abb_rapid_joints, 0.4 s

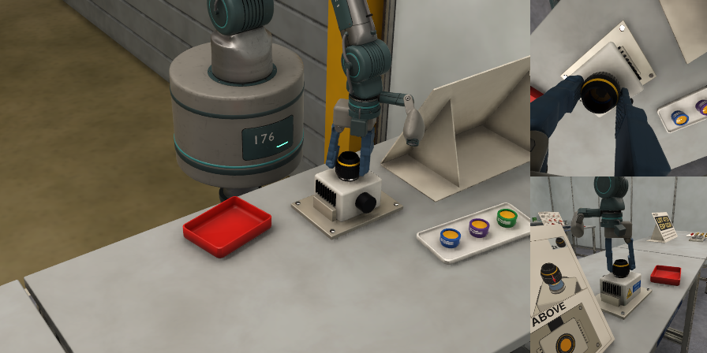R joints -4 30 119 -1 30 55, 505 27 114, 1 -1 -100, 76 64 1, 54. Torso joints 255. Base. Camera 1738 -910 1082, -73 42 -54, 50 86 -1
MoveAbsJ [-3.8,29.8,118.7,-1.0,30.4,54.6], vmax, fine, tool0;
g_MoveTo 54.1;
Set_torso [254.9];
Set_base [0.0,0.0,0.0];

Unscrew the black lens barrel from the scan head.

MoveAbsJ [-4.8,28.5,119.6,0.3,31.6,38.4], vmax, fine, tool0;
g_MoveTo 44.2;
Set_base [-0.2,0.2,0.0];
